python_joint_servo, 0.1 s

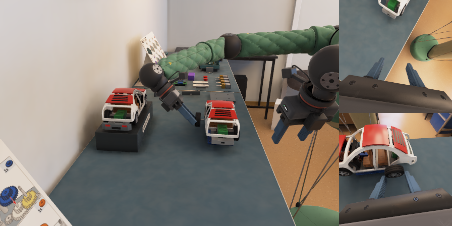R joints 87 -17 -94 54 -46 101 55, 631 412 939, -72 -1 -69, -22 95 22, 49. L joints 102 125 -87 130 113 -88 -53, 337 632 1025, 22 -38 -90, -87 -50 0, 60. Torso joints 605. Camera 418 1312 1336, 29 -88 -38, -95 -32 1
right.servo_j([1.524, -0.291, -1.645, 0.944, -0.810, 1.758, 0.960])
right.gripper.move(0.049)
left.servo_j([1.774, 2.174, -1.526, 2.260, 1.978, -1.537, -0.922])
left.gripper.move(0.060)
torso.move(0.605)

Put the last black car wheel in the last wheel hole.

right.servo_j([1.515, -0.330, -1.662, 0.898, -0.819, 1.766, 0.968])
right.gripper.move(0.039)
